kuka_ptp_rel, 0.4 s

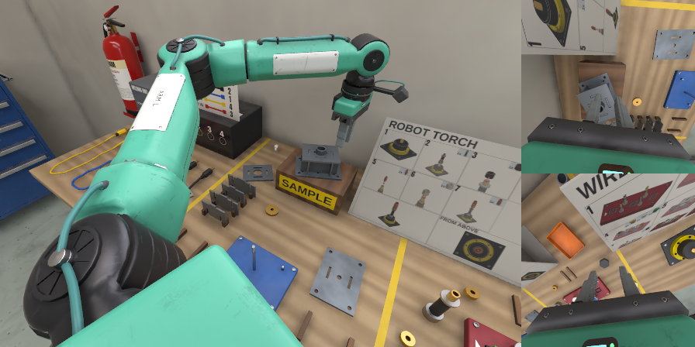R joints 99 37 -90 56 -87 99 -155, 753 -373 233, -1 0 -100, -10 -99 0, 42. L joints 111 51 -104 91 102 -93 -42, 628 340 230, 0 1 -100, -99 -16 0, 25. Torso joints 573. Base. Head 50 40. Camera 111 67 573, 49 58 -65, 76 -64 0

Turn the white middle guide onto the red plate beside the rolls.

SET_base({forward 3.0, left 15.2, turn_left -0.17})
